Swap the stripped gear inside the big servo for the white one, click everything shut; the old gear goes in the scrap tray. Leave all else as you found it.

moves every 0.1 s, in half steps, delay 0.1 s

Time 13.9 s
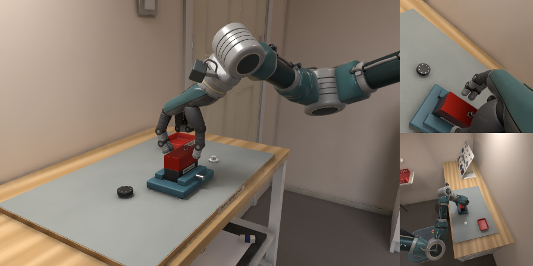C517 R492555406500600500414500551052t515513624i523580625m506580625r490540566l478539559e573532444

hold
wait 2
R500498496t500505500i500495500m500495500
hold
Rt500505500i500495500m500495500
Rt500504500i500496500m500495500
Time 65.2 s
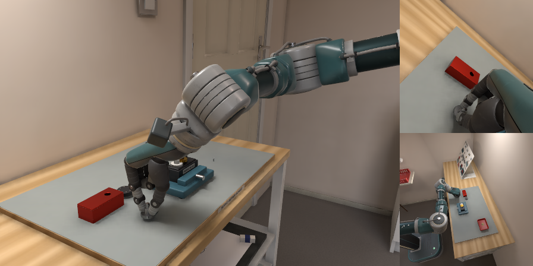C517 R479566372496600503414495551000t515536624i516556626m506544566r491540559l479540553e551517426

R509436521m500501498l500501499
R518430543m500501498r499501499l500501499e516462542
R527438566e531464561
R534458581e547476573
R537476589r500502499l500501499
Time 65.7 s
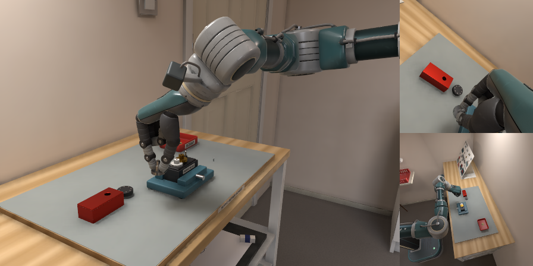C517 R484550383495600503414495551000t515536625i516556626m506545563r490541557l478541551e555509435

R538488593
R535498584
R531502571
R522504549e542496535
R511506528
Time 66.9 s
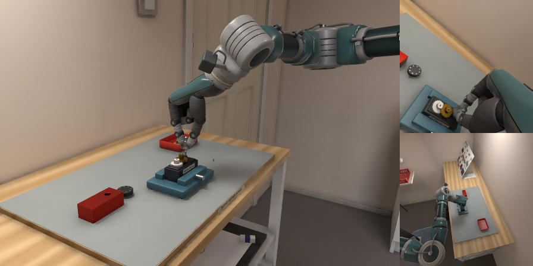C517 R494550409496600503414495551000t515536625i516556626m506545563r490543556l478542551e574507455

R501506498
hold
R501502498
R501504498
hold
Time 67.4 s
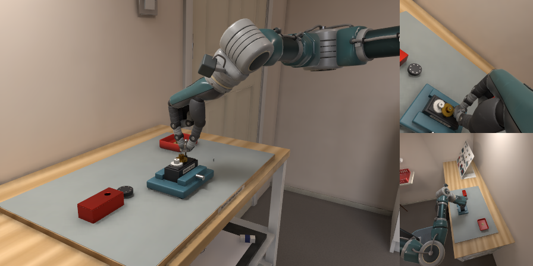C517 R494551409496600503414495551000t515536625i516556626m506545563r490543556l478542551e575508455

R501504496
R501506496
R501508496t502509497
R501508498
R501508498
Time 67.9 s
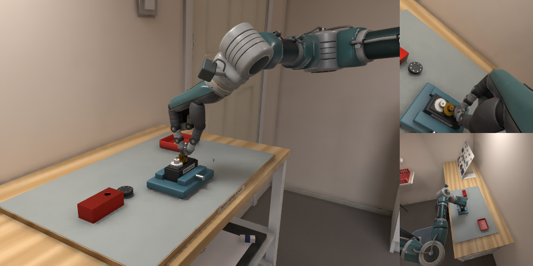C517 R494553409496600503414495551000t515536624i516556626m506545563r490543556l478542551e575509455

hold
hold
hold
Rt501505499i501495498
Rt500501500i500499500
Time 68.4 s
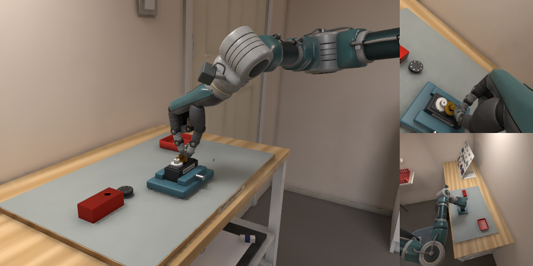C517 R494554409496600503414495551000t515535624i516555626m506545563r490543556l478542551e575510455

Rt500499500i500501500
Rt500498500i500501500
Rt500498500i500502500
Rt500497500i499503500
Rt500494500i499508499m500499503r500499502l500499501
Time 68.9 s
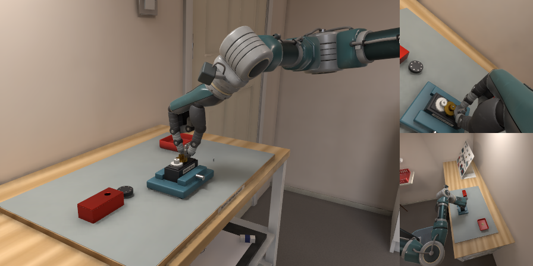C517 R494554409496600503414495551003t515533625i516558626m506545563r490543556l478542551e575510455

Rt500495500i499506499m500497504r500498506l501498505
Rt500499500m500499507r500499504l500498504
Rt500502500r500497504l501498504
R501498496i500499500m500500504r500498504l501498503
R501494496i500499500m500500502l501499503
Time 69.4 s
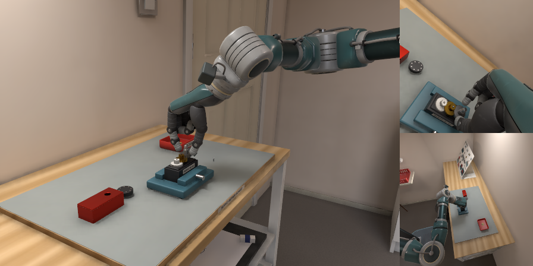C517 R494554409496600503414495551009t515530625i515564625m506543570r490540562l478539556e575510455

R501488498m500500502
R501480498m500500502r500500502l500500501
R501474498m500501502l500500501
R501468498r500501501l500501501
R501468498r500501501
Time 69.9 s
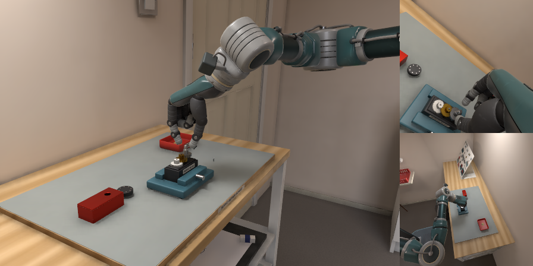C517 R494550409496600503414495551008t515530625i515564625m507543573r490539565l479538559e575508455

R500474496
R500484496
R501492498
hold
hold
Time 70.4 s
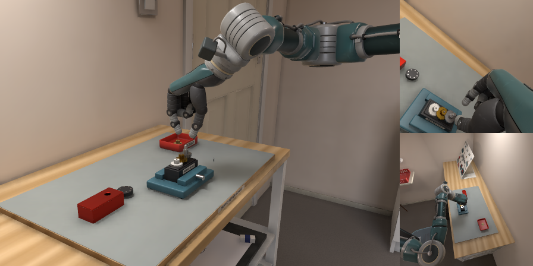C517 R494545409496600503414495551008t515530625i515564625m507543574r490540566l479539559e574506455

hold
Rt500499500i500501500m500500501
Rt500491501i500511502m499501510
Rt500477502i500524502m498509530
Rt500466499i506530500m497534545
Rt500468497i505527497m500553537
Ri506518497m502550518
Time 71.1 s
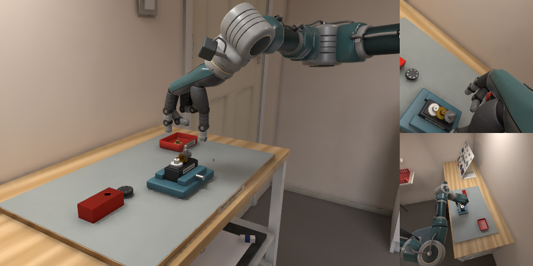C517 R494545409496600503414495551061t515502626i518592627m504565616r490540566l479539559e574506456

Ri504509498m502529503
Rm501512499
Rm500504500
Ri501497501m500498500
R489498485t500506501i500491501m500491500e485490490
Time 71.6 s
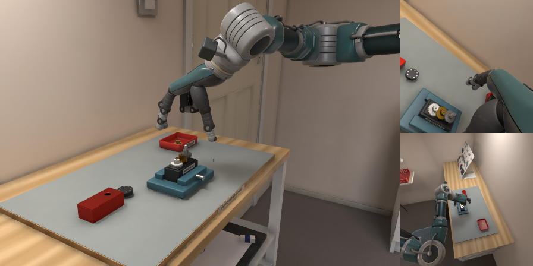C517 R494545409496600503414495551096t515488623i523605624m506606625r490540566l479539559e574506456

R469496469t500511501i500487501m500488500
R447496448t500512501i500489500m500488500
R431500434499500497500t500512500i500490499m500488500
R423502426497500497500t500512500i500490500m500488500
R422506424t500511500i500495500m500495500e432498419
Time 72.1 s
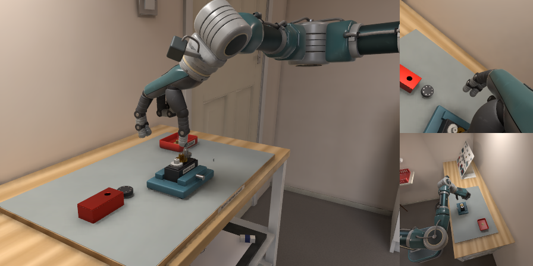C517 R481545397498600502414497551068t515504624i523587625m506587625r490540566l479539559e563505446

R423516426499500497500t500505500i500495500m500495500e440500415
R425526427499500497500t500504500e445506409
R436542437t500505500i500497500m500497500r500500499e460516419
R454552453t500499500i500499500m501500500r499500500e471520434
R474550473499500502500t500499500r499500500
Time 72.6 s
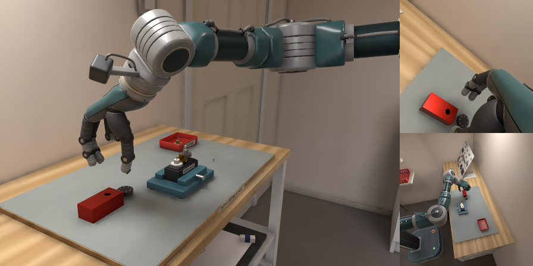C517 R462552379501600500414500551051t515514624i523580625m506580625r490540566l479539559e547506423

R489538489t500499500r500500501
R498520499r501500500
R501508498
hold
hold
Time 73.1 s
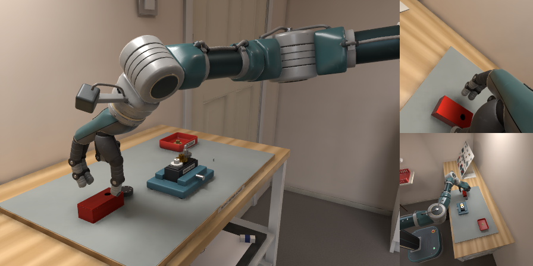C517 R459559377500600500414500551053t515513624i523580625m507581625r490540566l479539559e546510417

R503518499
R503536499
R503536499
R501524498
R503512499
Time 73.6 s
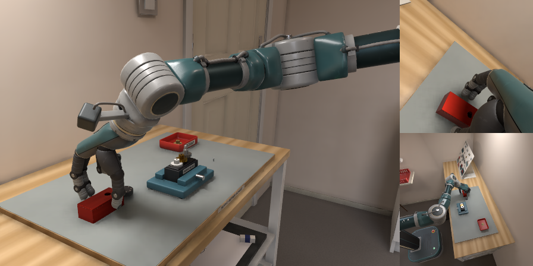C517 R459566377500600500414500551053t515513624i523580625m507581625r490540566l479539559e546513416

R503504499
hold
hold
Rt500503500i500497500m500497500
Rt500505500i500495500m500495500
Rt500505500i500495500
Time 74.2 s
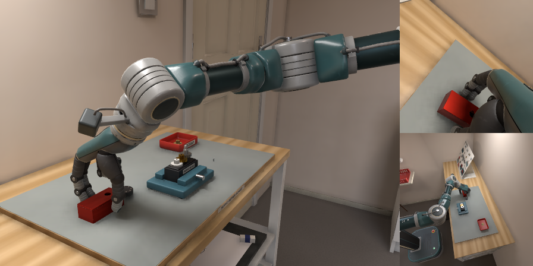C517 R459567377500600500414500551049t515514624i523579625m507579625r490540566l479539559e546514416

Rt500504500i500495500m500495500
Rt500504500i500495500m500495500
Rt500504500i500495500m500495500
Rt500504500i500495500m500495500
Rt500505500i500495500m500495500
